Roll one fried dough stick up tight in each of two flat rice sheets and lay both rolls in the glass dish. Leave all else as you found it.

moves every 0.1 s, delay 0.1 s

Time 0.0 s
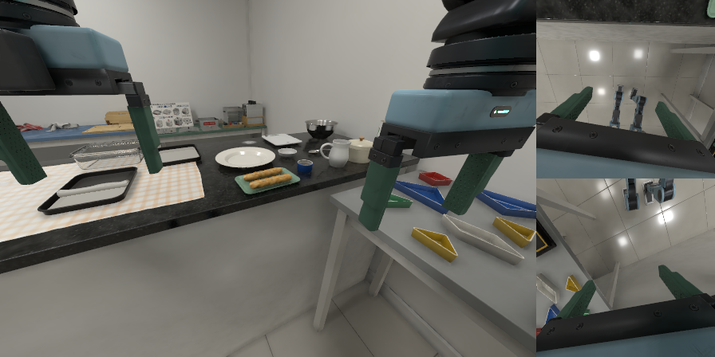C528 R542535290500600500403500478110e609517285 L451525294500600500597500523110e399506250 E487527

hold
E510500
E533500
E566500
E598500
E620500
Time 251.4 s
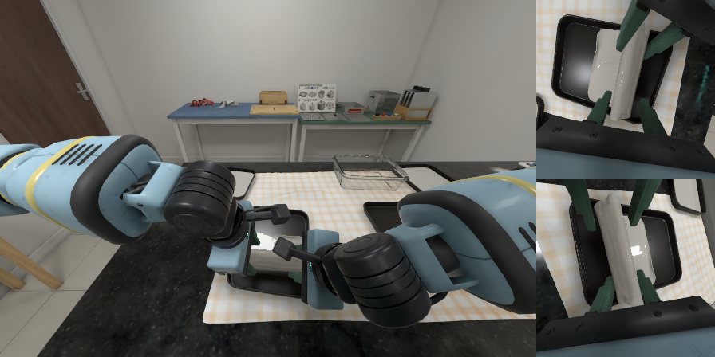C536 R513596302469579552509447585039e601522282 L492591301523594525490528404048e403532286 E500535

L500502501514500498500
L501503502511500499500
L501506502508500499500
L502508503506500500500
L502509505505500500500
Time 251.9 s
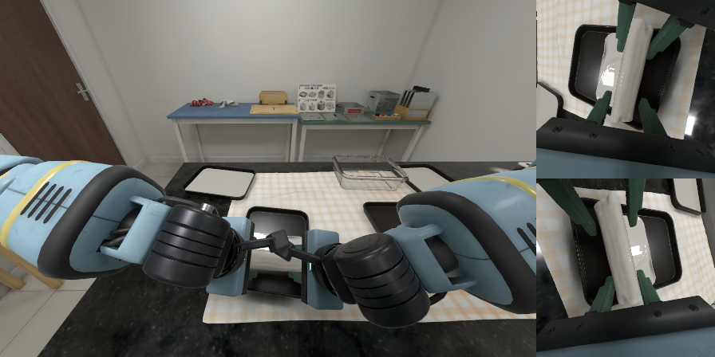C536 R513596302469579552509447585039e601522282 L492593302525586545492548413048e403532286 E500535

L502509505505500499500
L501506503
L500501501501500500500
hold
L500500500500500500497
L500500500500500500496
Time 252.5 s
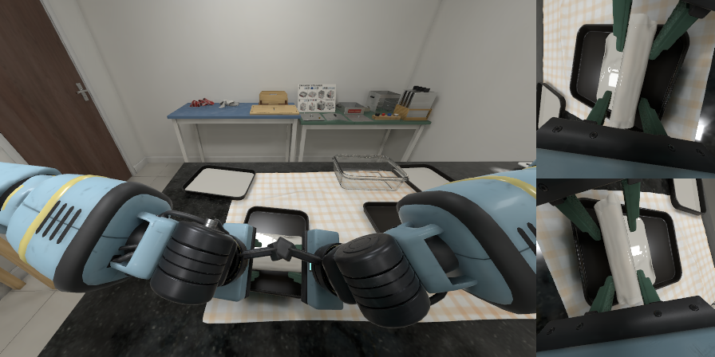C536 R513596302469579552509447585039e601522282 L493596304526583550492553416048e404535287 E500535

L500500500500500500508
L500500500500500500497
hold
L500500500500500500497
hold
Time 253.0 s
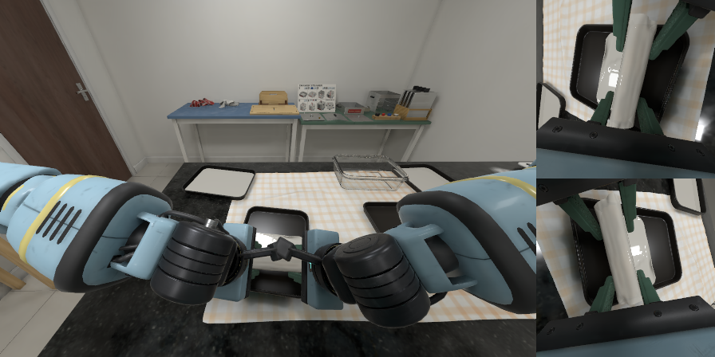C536 R514596302469579552509447585039e601522282 L493596304526583550492553416039e404535287 E500535

L500500500500500500497
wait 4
R500501501496500501500 L500500500495500501500
R500501501491500501500 L501501501490500501500
R500501501488499501500 L501501501488500501500
R500501501487499501500 L501502501488500501500
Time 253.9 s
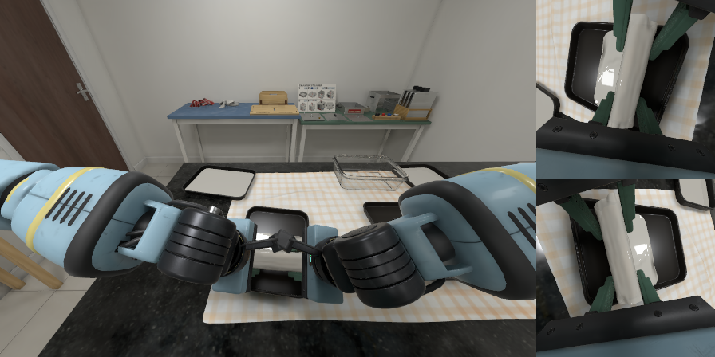C536 R514596302469583545509455589039e602522281 L493596304525588542491545411039e404534287 E500535

R500501501487500501500e503496496 L501502501487500501500
R500501501486500502500e500497497 L501502501486500501500e502499501
R499500501485500502500 L501501501484500502500
R499499501484500502500 L501500501484500502500
R500501501483500502500 L501502501483500501500
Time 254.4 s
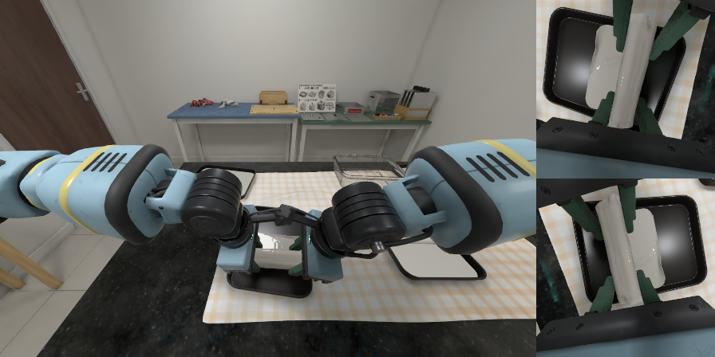C536 R514596302466592522510481598039e604520279 L494597304522596517491519402039e405534288 E500535

R499500501482500502500 L501501501482500501500
R499500500481500502500 L501501501481500502500
R499500500481500502500 L500501501481500502500
R500500500482500502500 L501501501482500502500
R500500499482500502500 L501500501482500502500e515508506
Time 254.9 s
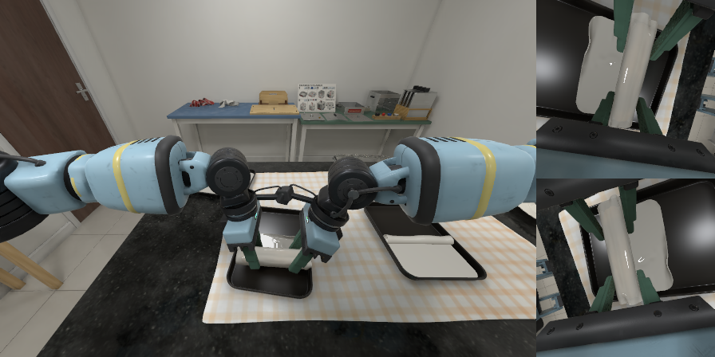C536 R514596303463592490510515598039e604527282 L494597305519597483491485402039e409539290 E500535

R499500499482499502500e494514507 L501500500483500501500
R499500499483499502500 L501500500484500501500
R498499500484500502500 L500500501485500502500
R499500500485500501500 L500500501485500502500
R500499499486500501500 L501500501486499501500
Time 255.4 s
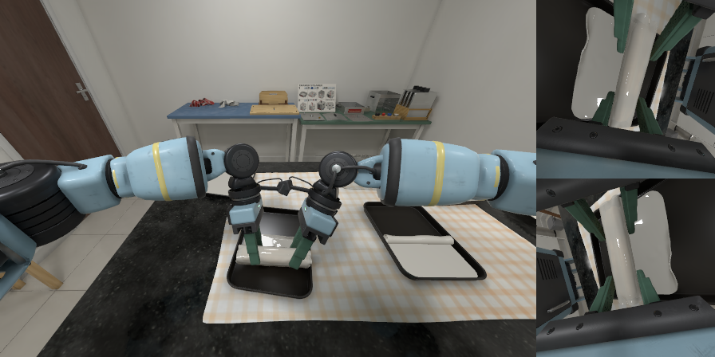C536 R514596303460583461509545589039e601536286 L494597305516587454491455411039e417544293 E500535

R499499499487500501500 L501500500487499501500
R499499499488499501500 L500500500488500502500
R499499499489499501500 L500500500490500502500
R499500499493500501500 L500500499494500501500
R499500499
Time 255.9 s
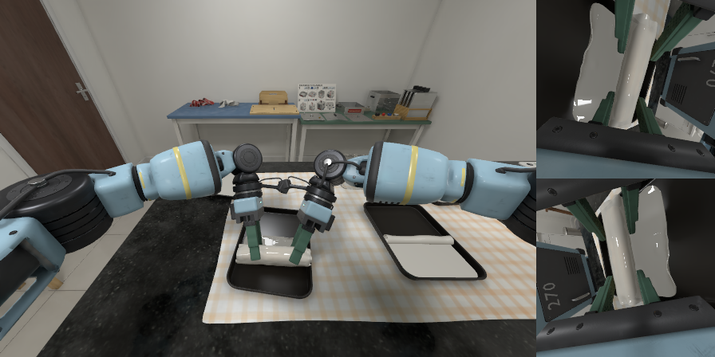C536 R514595303459572444507564577039e597542288 L494596305515575436492436423038e424549294 E500535

hold
L501501500
hold
hold
hold
R499499498500500500514
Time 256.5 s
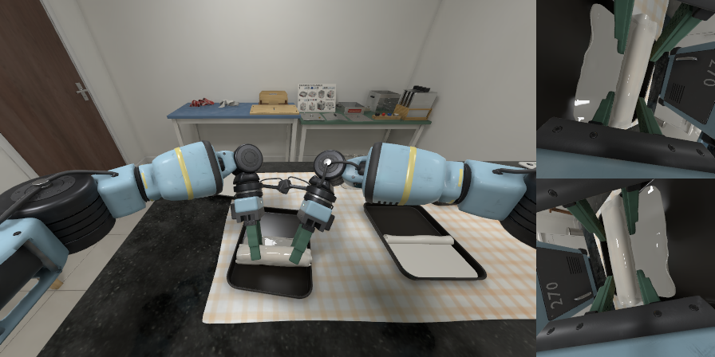C536 R513595303459571443507565576038e596542289 L494596305515575435492436424038e424550294 E500535

R500498497500500500512
R502496499
R504494503501500499500
R504493505502500499500
R503494504504500499500 L499500500
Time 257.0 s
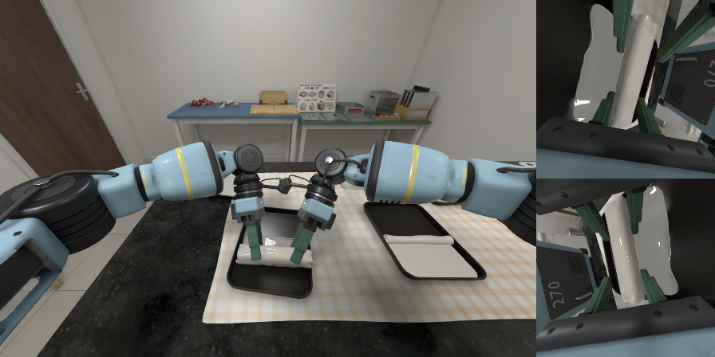C536 R514593303459572443507564576051e597542288 L494596305515575436492436424038e424550294 E500535

R502496502509500499500
R501497501514500499500e510483493
R502497502517500499500
R501497502517500498500
R501497501517500498500
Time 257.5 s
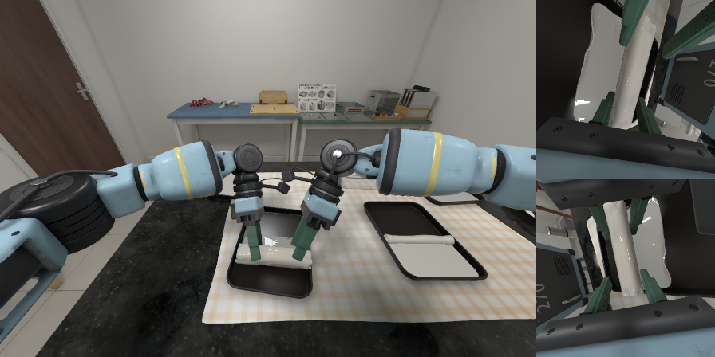C536 R515590305460582459508548587050e600534286 L494596305515575436492436424038e424550294 E500535

R501498499516500498500
R501498498516500499500
R501498497517500499500
R500499497517500498500
R500499498517500498500e502482492
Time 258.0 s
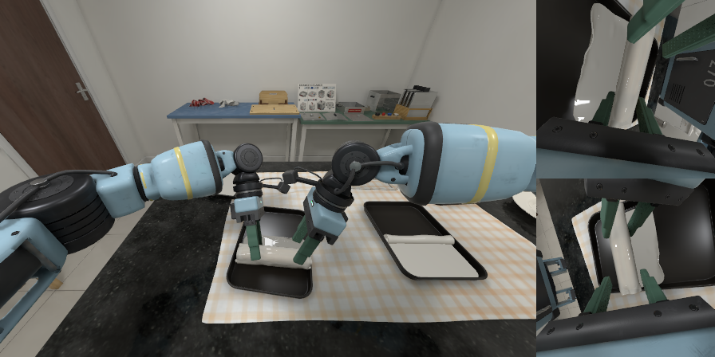C536 R516589304463592486509518598050e605527281 L494596305515575436492436424038e424550294 E500535

R499500498517500498500
R499500497517500498500
R500502497516500498500
R500502497516500498500
R499502496517500499500
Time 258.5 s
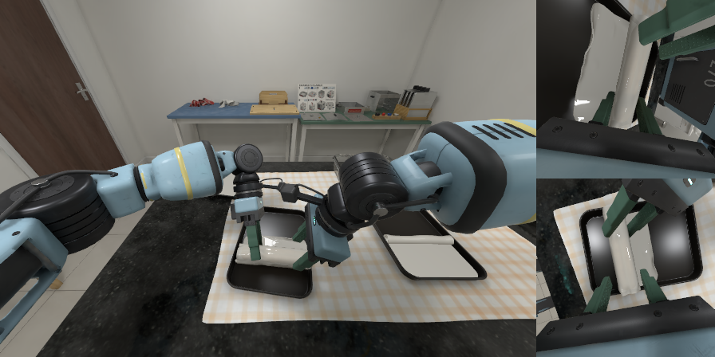C536 R515590303466593516510486599050e606518277 L494596305515575436492436424038e424550294 E500535

R499501496517499499500e494489498
R499502498516499498500
R499502500516500498500
R498504501513500499500
R498504503510500499500
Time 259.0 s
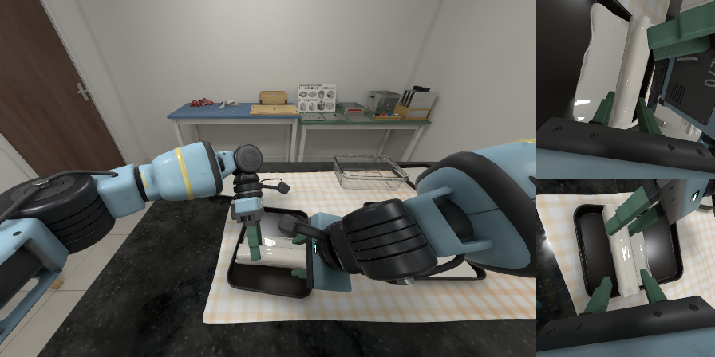C536 R515591302468584544508456590050e603515277 L494596305515575436492436423038e424550295 E500535

R498505504507500499500
R498506504505500500500
R498507505505500500500e493505506
R498508506505500499500
hold
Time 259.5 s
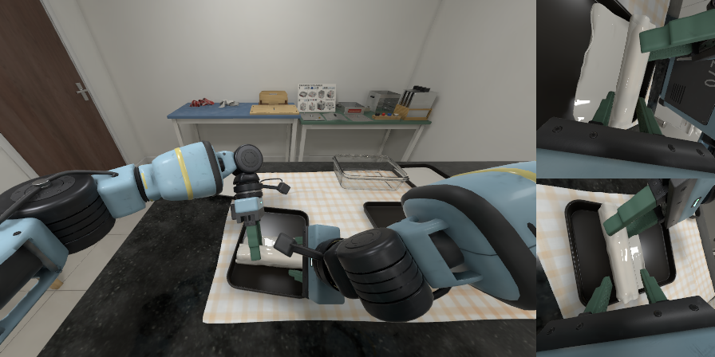C536 R514595304469578555507445583050e600518281 L494596305515575436492436423038e424550295 E500535

R500502501
hold
R500500500500500500497
R500500500
hold
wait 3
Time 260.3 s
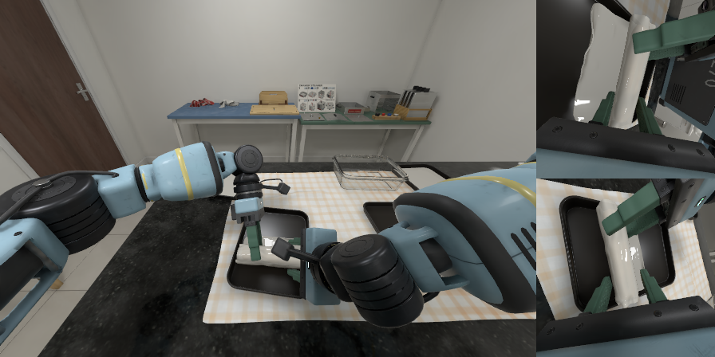C536 R513596305470576557507442581050e598519282 L494597305515575436492436423038e424550295 E500535

R500500500500500500497
hold
R500500500500500500497
hold
R500500500500500500497
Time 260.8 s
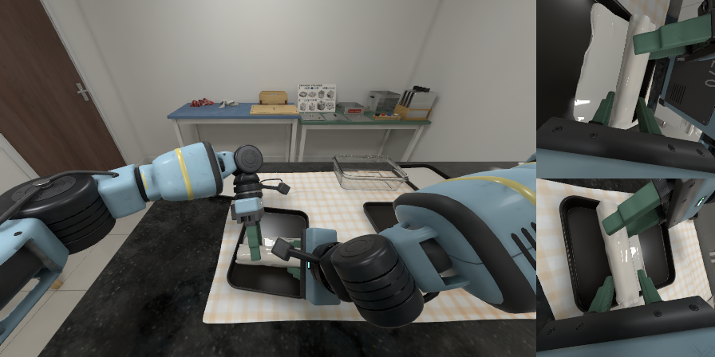C536 R513596305470576557507442581041e598519282 L494597305515575436492436423038e424550295 E500535

hold
R500500500500500500497
hold
R500500500500500501497
hold
hold
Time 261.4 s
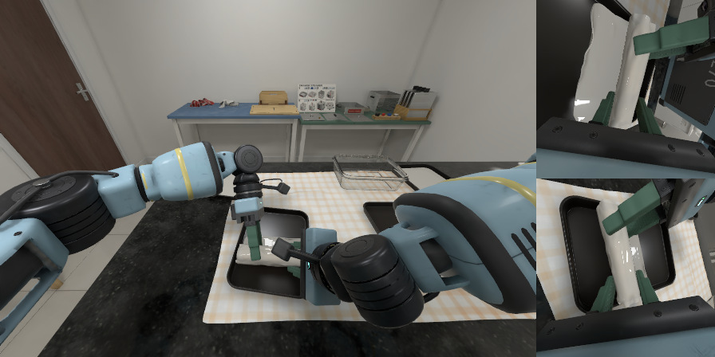C536 R513596305469576557507442581036e599520282 L494597305515575436492436424038e424550295 E500535

hold
L500499498500500500512
L500497496500500500514
L499495500
L499496506
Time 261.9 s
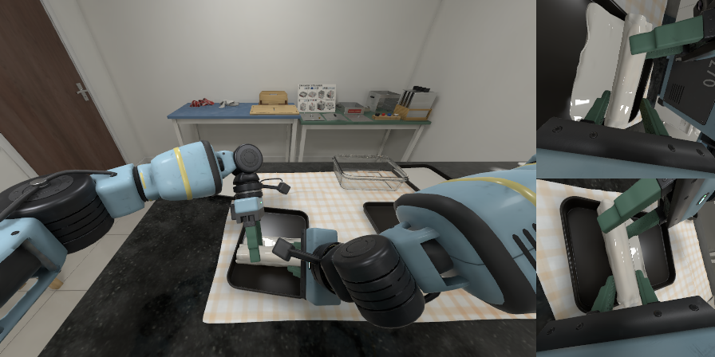C536 R513596305469576557507442581035e599520282 L494596304515575435492436424052e424550295 E500535

R500500501495500500497 L499494507502500500500
R500501501490500500500 L498493504504500500500
R500501500488500501500 L498493502509500499500
R500501500488501501500 L498494502515500499500e484483497
R500500500487501501500e503494495 L498495502517500499500
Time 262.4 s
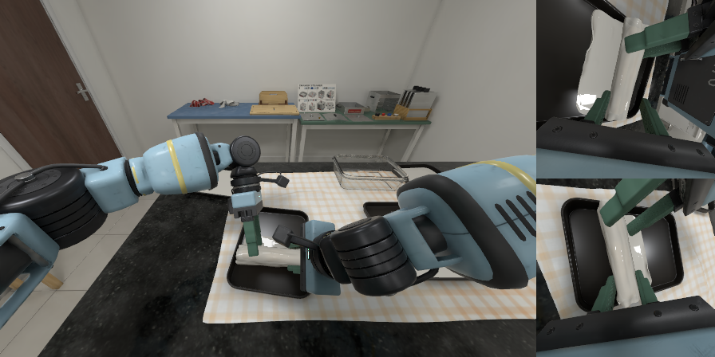C536 R513596305468583545508455589034e600518281 L493592307515581443492444418052e422547294 E500535

R500500499486500502500 L498495501517499498500
R500499500485500502500 L499495501517499498500
R500500500484500502500 L500497500517500498500
R499500500483500502500e501505502 L500497500517500498500
R499500500482500502500 L500498499517500498500
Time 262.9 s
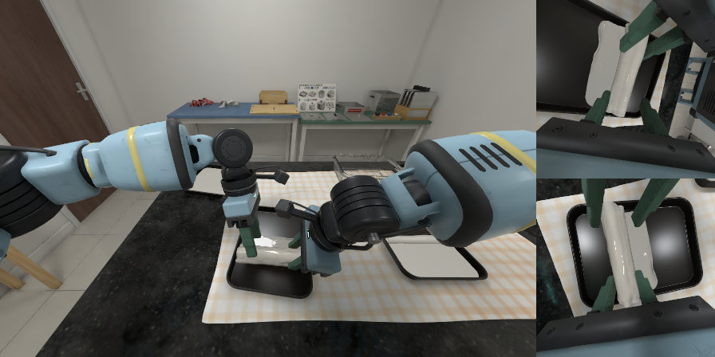C536 R513596305466592521510481598034e602517279 L492589307518594473491474404052e413538291 E500535

R499500499482499502500 L499498499517500499500
R500501499481499502500 L500500499517500499500e491487494
R500500499481500502500 L500499499517500499500
R500499499481500502500 L500500498517500498500
R501499500481500502500 L499501498517500498500
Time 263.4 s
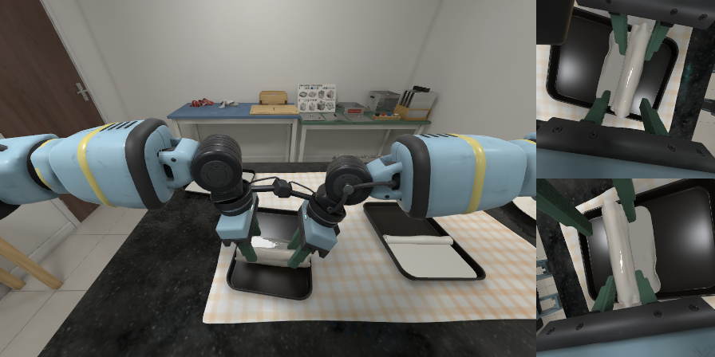C536 R513596305463592488509516598034e602525282 L492590307521598505491506401052e406532288 E500535

R501499501482500501500 L500500498517500498500
R500499500483500501500 L500500498517500499500
R500498500484500502500 L499501498517500499500e497492496
R500498500484500502500e492512507 L500502499517500498500
R500498500485500502500 L500502500516500498500
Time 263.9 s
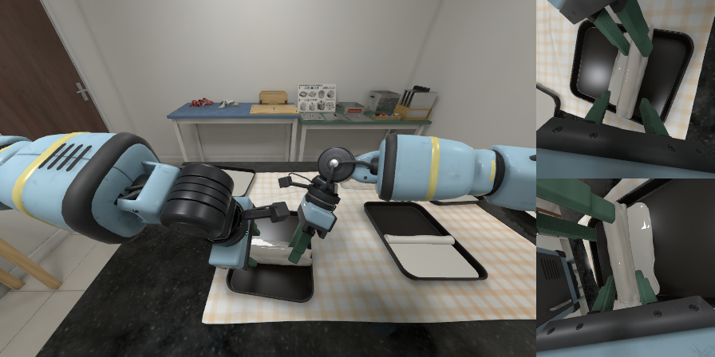C536 R513594305460582459508547588034e599534286 L492589306523591535492538408052e403527285 E500535

R499496501487500501500 L501501501514501498500
R499499500487500501500 L501505502510500499500
R499498500488500501500 L501505504508500500500
R500499500489500501500 L502507504506500500500
R500499500493500501500 L503509506505500500500
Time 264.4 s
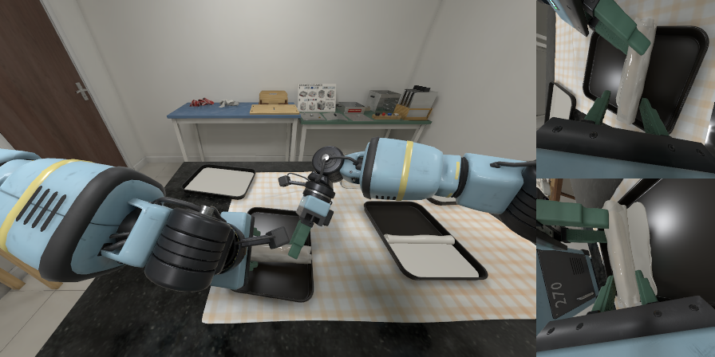C536 R513593305458569441507568573034e594540289 L493591307526580554492557418052e404528286 E500535

L503509507505500500500
L502506505
L501502501501500499500
L500500500
L499500500500500500497
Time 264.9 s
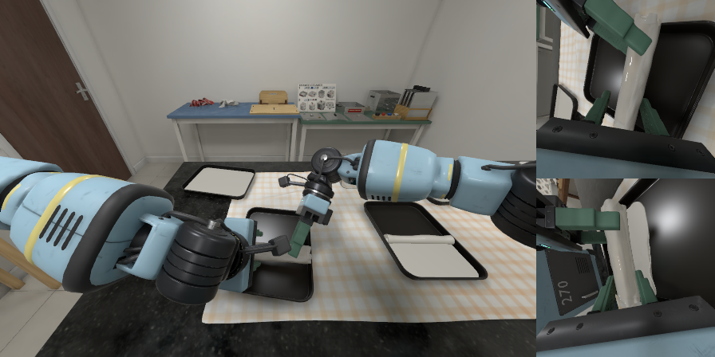C536 R513593305458566438507571571034e593542290 L494594309526577558493562422052e405532287 E500535

hold
L500500500500500500497
hold
L500500500500500500497
hold
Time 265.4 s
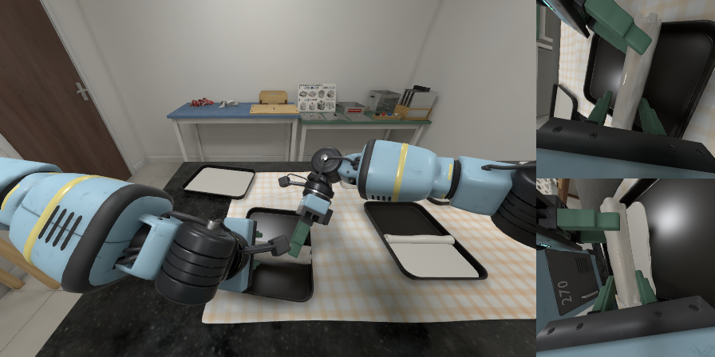C536 R513593305458566438507570571034e593542290 L494594309526577558493562422044e405532287 E500535

L500500500500500500497
hold
L500500500500500500497
hold
L500499500500500500497
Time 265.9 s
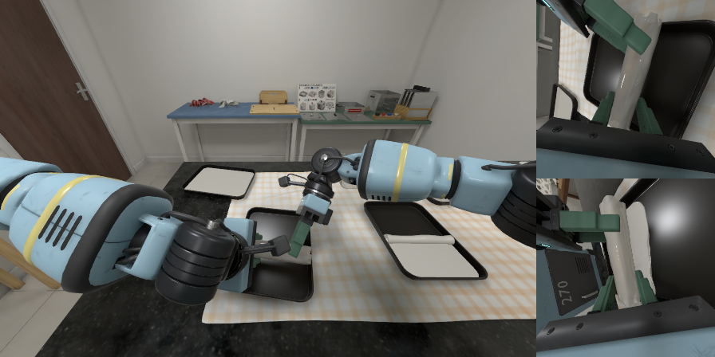C536 R513593305458566438507570571034e593542290 L494594309526577558493562422039e405532287 E500535

hold
hold
L500500501
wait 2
R500499498500500500512
R500498497500500500520
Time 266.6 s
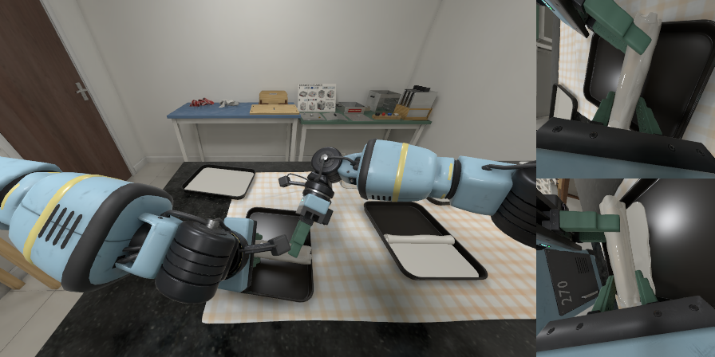C536 R513593305458566438507570571035e593542290 L494594309526577558492561421037e405532287 E500535

R501496501 L500500500501500500497
R503495505 L500500500500500500500
R504495506501500500500 L500500499495500500500
R504495505504500500500 L500500500491500501500
R503496504509499499500 L500500500489500501500
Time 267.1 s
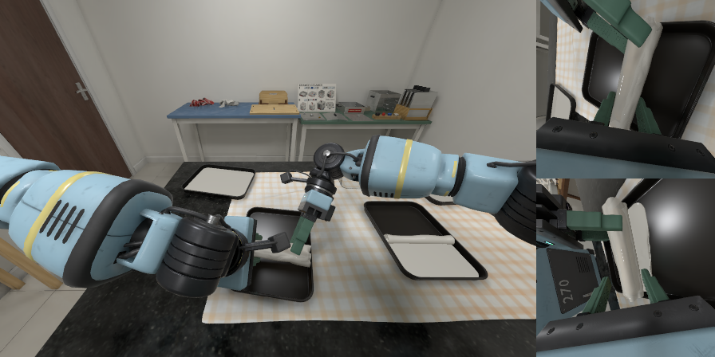C536 R514591306458567439507569572054e594541289 L494594309526580554492558419035e405532287 E500535

R503497502514499498500 L500501499488500501500
R503497501516500498500 L500501499488500501497
R503498502517500498500 L500501500487500501500
R502498503517500499500e510482491 L500501500486500502500e502497501
R501497502516500499500 L500502500485500502497
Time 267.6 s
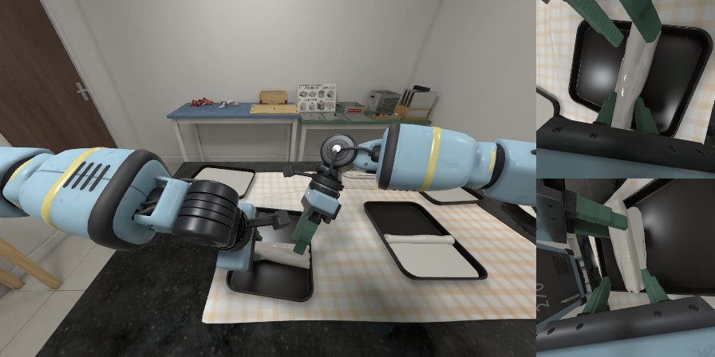C536 R516589308461582460508547588054e599534286 L493595309524591535491537408031e404531287 E500535

R500497500516500498500 L501501500485500501500
R500500499516500498500 L500502500484500501497
R499498499517500499500 L500501500483500502500
R500499498517500498500 L500501499482500502500
R500499498517500498500 L500501500482500502500
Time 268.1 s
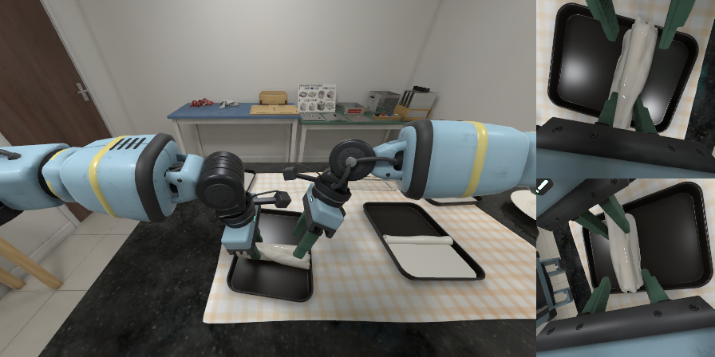C536 R516590308463592487509517598054e604526282 L494596309521598506491508401028e407534288 E500535

R500500498516500498500e503482490 L500502500482500502500
R500501498516500499500 L500501499482500502500e511508505
R500501498517500499500 L500500498482500501497
R500501498517500498500 L500499499483500501500
R500502497516500498500e500494497 L500500499484500502500
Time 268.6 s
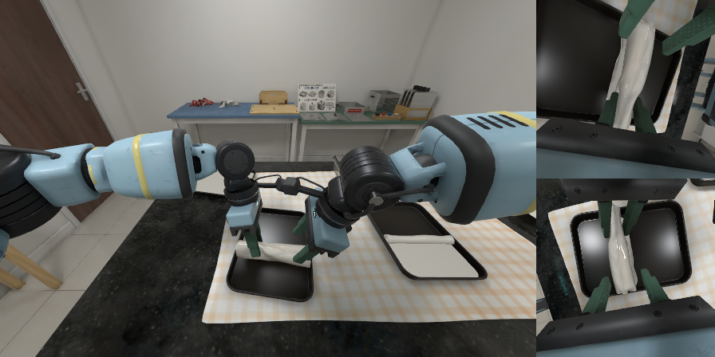C536 R516589307465592517509485599054e605516277 L494595309519594473491474404027e413538291 E500535

R499501498516500499500e502502500 L501499500485500502500
R500502499517500499500 L501498500485500501500
R500502500517500498500 L500499500486500501500
R499502500516500498500 L499499500487500501500
R498503501513500499500 L500499500487500501500
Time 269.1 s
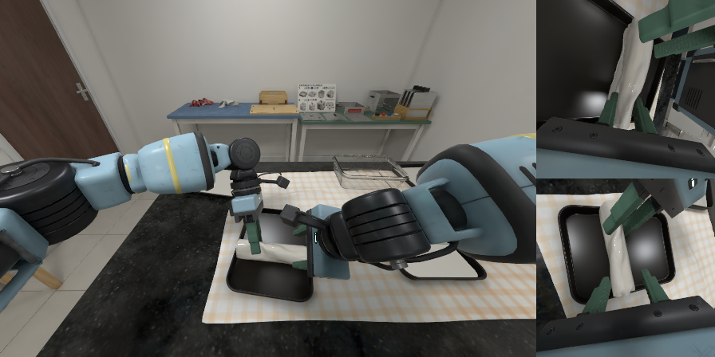C536 R516590306468584544508456589054e605515276 L494595309516583447492448415027e421544294 E500535

R498504503509500499500 L501499500488500501500
R498506505506500499500 L501499500489500501500
R497508505505500500500 L500499501490500501500
R497508506505500500500 L500499500494500501500e510502502
R497508506505500499500
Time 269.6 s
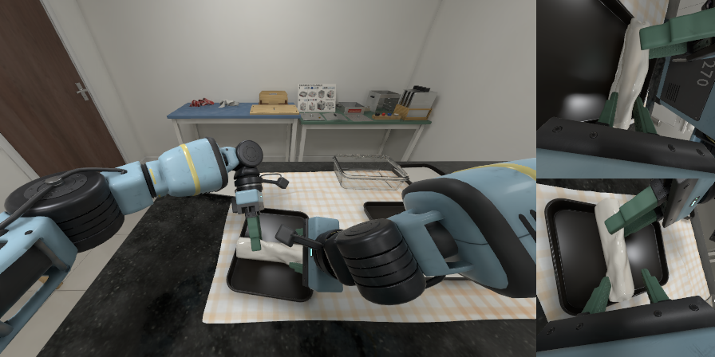C536 R514593308469577556508443582054e602519280 L494595309515571431494431428027e428549295 E500535

hold
hold
L500500500
R500500501501500500497
Re498498500 L500500500499501500500
